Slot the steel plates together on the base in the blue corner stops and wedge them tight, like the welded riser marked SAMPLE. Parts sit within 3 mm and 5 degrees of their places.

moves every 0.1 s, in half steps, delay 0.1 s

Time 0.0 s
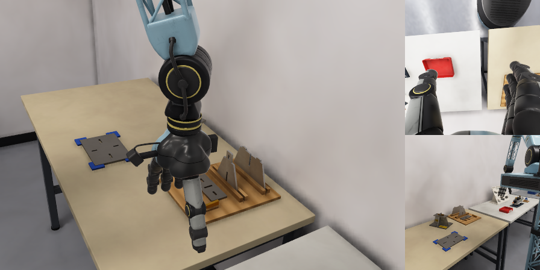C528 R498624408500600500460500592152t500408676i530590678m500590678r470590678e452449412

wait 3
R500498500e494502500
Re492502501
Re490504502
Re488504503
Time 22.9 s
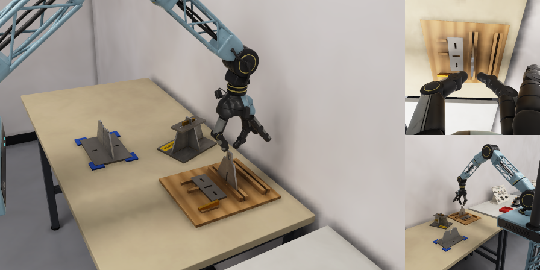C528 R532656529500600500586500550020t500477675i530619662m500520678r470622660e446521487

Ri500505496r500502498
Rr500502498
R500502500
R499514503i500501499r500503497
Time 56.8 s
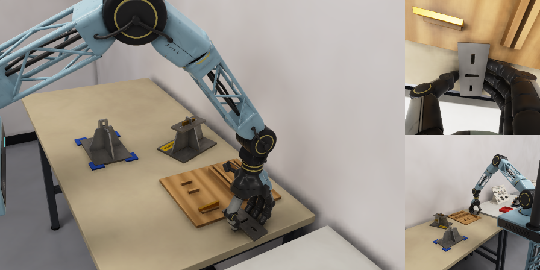C528 R544692483502600502576497565057t500458676i530539678m500538678r470538678e471539450

hold
Rt500511498i500494499m500494499r500494499
hold
Rt500511498
Rm500494499
R500502500500502500500
R498502501500508500500
R494500502500516500500
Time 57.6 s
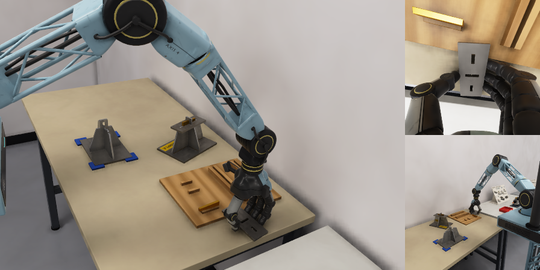C528 R544692483502600502577498564054t500460675i530537677m500537678r470537678e471539450

R491500504502524499500
R491500504502528499500
R489500504500530500500
R487500505500528500500
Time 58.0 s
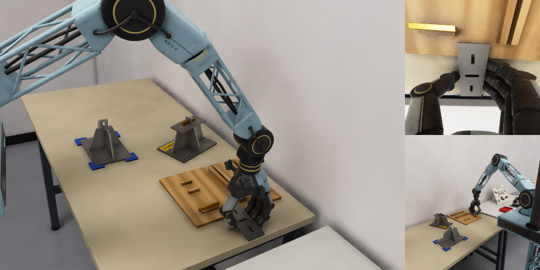C528 R543692484502600502587497549053t500460675i530537677m500537678r470537678e470538452

R487500505499522498500
R488500503499518498500t500509499i500496500m500495500r500495500
R491502504500510500500t500503500i500499500m500498500r500498500
Rt500499500i500501500m500500499r500499500
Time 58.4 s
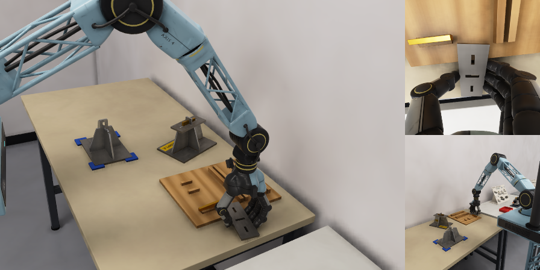C528 R540692484503600501593497535054t500461675i530537678m500538678r470538678e468536456

Rm500500499r500500499
Rt500498500m500500499
Rt500498500i500501500m500501500r500501500
R500502500t500496500i500503500m500503500r500502500
Rt500493500i500505500m500506500r500505500
R500502500t500493500m500505500
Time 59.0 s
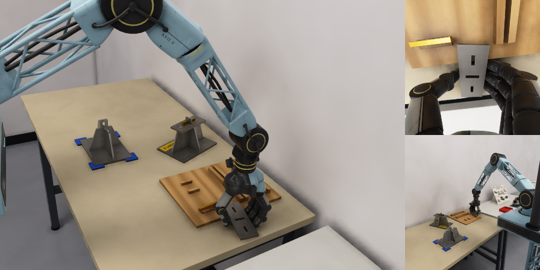C528 R540692485502600501594497535059t500458675i530540678m500540678r470540678e468536457

Rt500493501
Rt500494501r500501500
hold
Rt500496501
Rt500500501i500499501m500499501r500499501
Rt500505500i500495500m500495500r500495500
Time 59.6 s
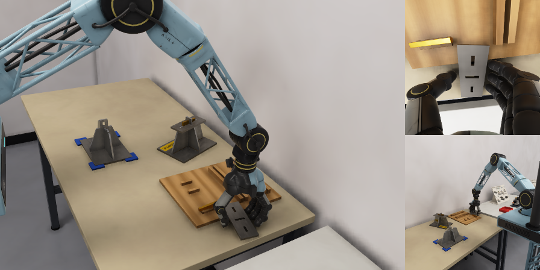C528 R540692485502600501594498535069t500452676i530543678m500544678r470544678e468536457

R499504498t500509500i500492500m500492500r500491500
Rt500512500i500495500m500489500r500495500
Rt500512500i500495500m500495500r500500499
Rt500501500i500499500m500501500r500499500
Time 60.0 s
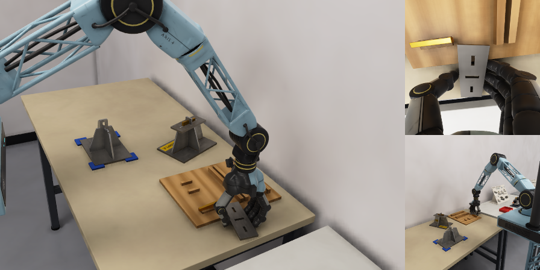C528 R540692485502600501594498535056t500458676i530538678m500537678r470538678e468536457

Rt500505498i500496499m500497499r500496499
Rt500513496i500492498m500492498r500491498
Rt500519495i500490498m500489498r500489498
Rt500518496
Rt500519496i500488498m500488498r500488499
hold
Rr500489498
Rm500489498
hold
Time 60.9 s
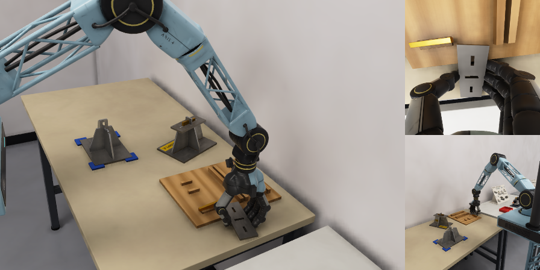C528 R540692485502600501594498535053t500460675i530535678m500536678r470536678e468536457

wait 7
R502498499
R502494499
R499488498
R499482498
R500480500
R500484500
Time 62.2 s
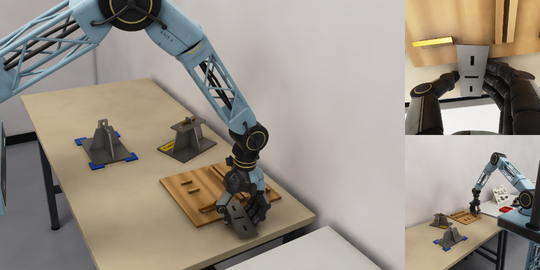C528 R540690485503600501594497535053t500460675i530535678m500536678r470536678e467535456

R500488500
Rt500520495i500487497m500489498r500491498
R500504500t500494503i500504502m500505502r500505502
Rt500489504i500507502m500507502
